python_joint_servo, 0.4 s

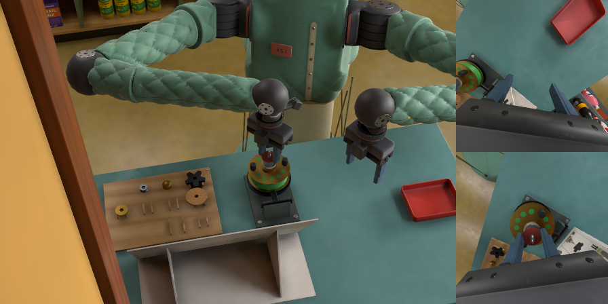R joints 106 34 -86 116 -72 96 -67, 623 -26 145, -1 0 -100, 50 87 0, 35. L joints 107 49 -83 110 108 -104 25, 689 214 203, 0 0 -100, 62 79 0, 75. Torso joints 455. Camera 1808 104 1514, -65 -13 -75, -16 99 -4
right.servo_j([1.856, 0.594, -1.502, 2.022, -1.260, 1.670, -1.166])
right.gripper.move(0.035)
left.servo_j([1.872, 0.858, -1.452, 1.917, 1.877, -1.820, 0.445])
left.gripper.move(0.075)
torso.move(0.455)

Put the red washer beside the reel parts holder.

right.servo_j([1.889, 0.597, -1.474, 1.994, -1.219, 1.708, -1.192])
right.gripper.move(0.030)
left.servo_j([1.870, 0.859, -1.453, 1.919, 1.875, -1.817, 0.445])
torso.move(0.457)
